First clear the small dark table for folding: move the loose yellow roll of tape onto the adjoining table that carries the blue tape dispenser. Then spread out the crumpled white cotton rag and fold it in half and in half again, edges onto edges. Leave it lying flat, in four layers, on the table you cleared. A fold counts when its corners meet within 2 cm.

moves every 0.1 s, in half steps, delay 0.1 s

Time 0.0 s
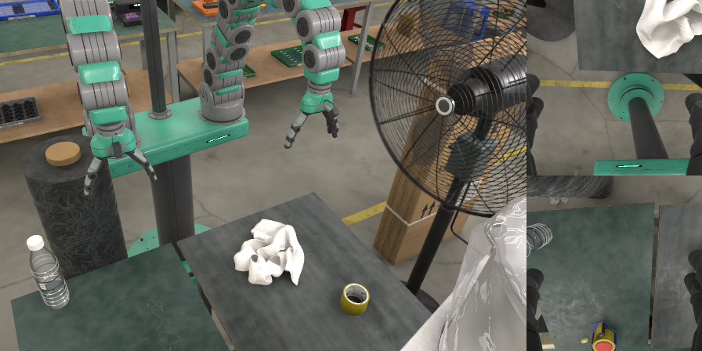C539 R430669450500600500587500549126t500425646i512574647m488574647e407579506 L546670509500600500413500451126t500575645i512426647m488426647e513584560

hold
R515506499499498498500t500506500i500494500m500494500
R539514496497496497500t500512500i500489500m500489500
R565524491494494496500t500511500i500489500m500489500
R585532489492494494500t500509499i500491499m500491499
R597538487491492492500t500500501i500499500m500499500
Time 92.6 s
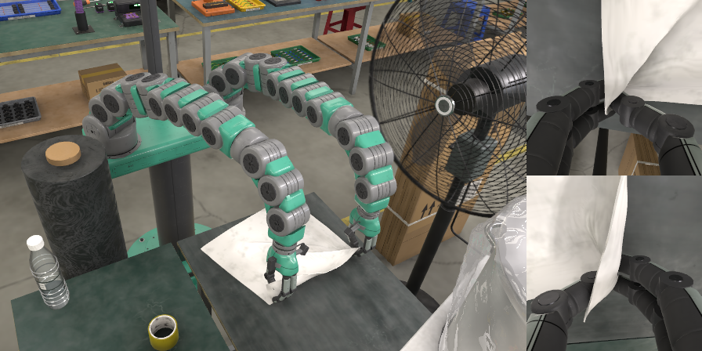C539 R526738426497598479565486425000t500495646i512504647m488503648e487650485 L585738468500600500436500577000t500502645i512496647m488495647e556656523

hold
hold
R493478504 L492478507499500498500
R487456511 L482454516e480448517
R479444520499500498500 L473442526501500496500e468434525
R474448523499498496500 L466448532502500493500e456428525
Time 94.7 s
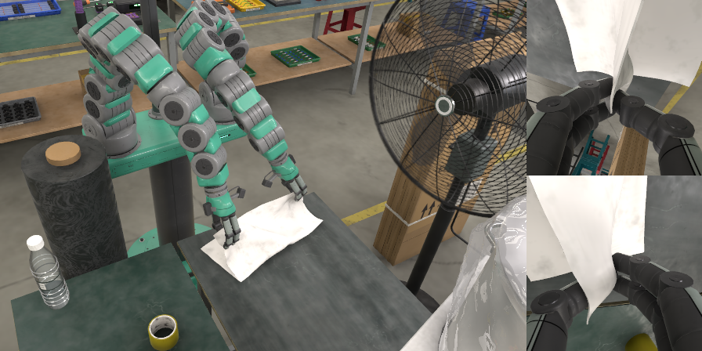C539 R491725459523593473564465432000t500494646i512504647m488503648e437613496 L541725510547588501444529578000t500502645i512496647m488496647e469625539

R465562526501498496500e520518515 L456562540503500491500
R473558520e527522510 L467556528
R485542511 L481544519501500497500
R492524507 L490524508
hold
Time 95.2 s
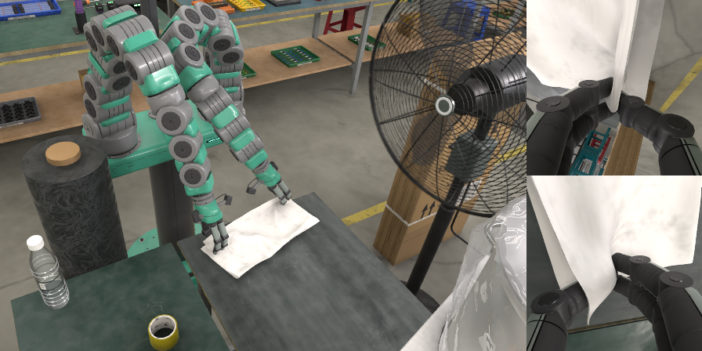C539 R484738464525593473564463433000t500494646i512504647m488503648e442617500 L532738518553585502446531578000t500502645i512496647m488496647e455636540

R498502501502500499500 L500500500
hold
hold
hold
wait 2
Re494502496
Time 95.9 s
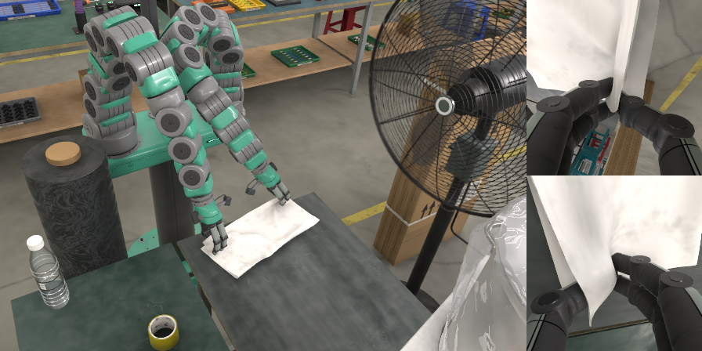C539 R483738464525593473564463432000t500494646i512504647m488503648e441617499 L532738518553585502446531578000t500502645i512496647m488496647e455636540

Re489504491
Re484504489
R502500499t500513493i500490495m500488494e484504489 L501500497t500490495i500509495m500509495
R503498497t500500497i500503498m500502497e485504488 L503500495t500509500i500492499m500492499
R505498496t500484500i500517500m500517499e491504490 L503498495t500528502i500476500m500479500
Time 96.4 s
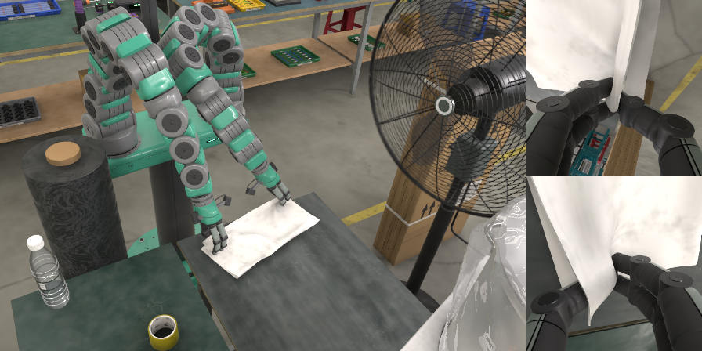C539 R483738464525593473564463432000t500494645i512504647m488504648e439618497 L532738518553585502446531578000t500502645i512496647m488495647e455636540

R504498494t500479501i500521500m500519499e494502494 L503498495t500533502i500470500m500473500
R503498495t500479501i500519500m500521500e496502495 L503498495t500529500i500475500m500475500
R503498495t500490500i500510500m500512500e496502495 L503498495i500484499m500482499
R501496502499500498500m500505500e497498503 L501494496t500507499
R495492510m500501500e499490515 L494490502
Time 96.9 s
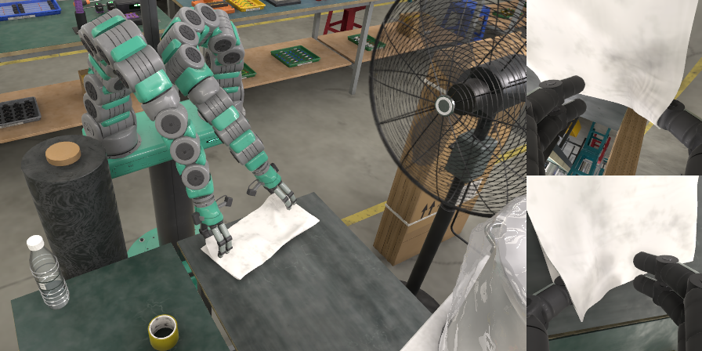C539 R484738463525593474564463432036t500473645i512526646m488526646e437619495 L533737517553585502446531578057t500538645i512464647m488465647e455637540

R484486520498498494500e501478534 L488480508
R475478532497498492500e501470554 L480470511
R480470536496496489500 L481464513499510503500
R494464532494494483500 L492466513496526508500
R507460527493492479500e531482593 L501470515494540515500
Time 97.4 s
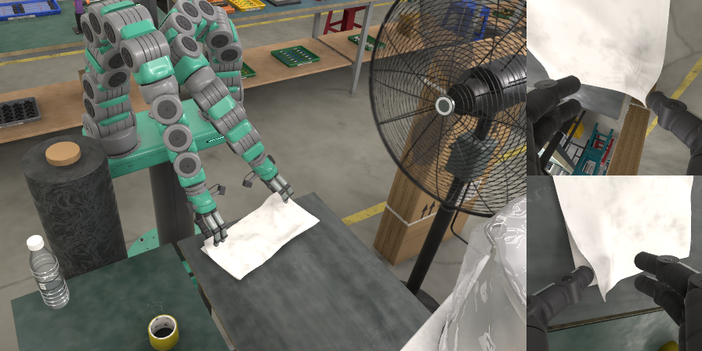C539 R480732470532590471562457435036t500473645i512526647m488526646e438613506 L529731518551586499450531581060t500539645i512462647m488462646e452631544

R521452520491490478500 L506474511492548515500
R532454519493488479500 L510480511492552515500e623414558
R545460521494488483500 L512484511492552515500e642430567
R556466522496488487500 L515486514492552515500e655444575
R558480521501486496500e511492509 L513496513492546515500
